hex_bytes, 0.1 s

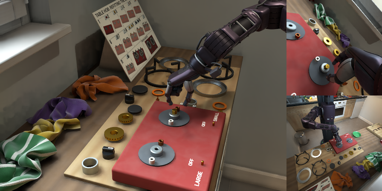R 103 478 813, 0 100 0, -99 0 12, 17, tips 13 19 104, 13 60 105, 5 37 62, -9 34 55, -18 33 50. Base. Camera 586, 0 49 87, 100 0 0

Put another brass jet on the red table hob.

75975682D7FD8018A5C7E800800800800800800800800800800800800800800800800800800
